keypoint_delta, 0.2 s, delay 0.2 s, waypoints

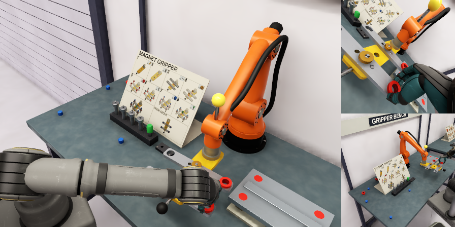R 103 617 432, 0 100 -1, 60 0 80, 31, tips 13 18 105, 18 61 105, 3 61 105. Base. Camera 782, 1 60 80, 100 -1 0

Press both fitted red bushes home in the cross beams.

R501499500502501503497501496t499502500i500499500m500499500 B500500500
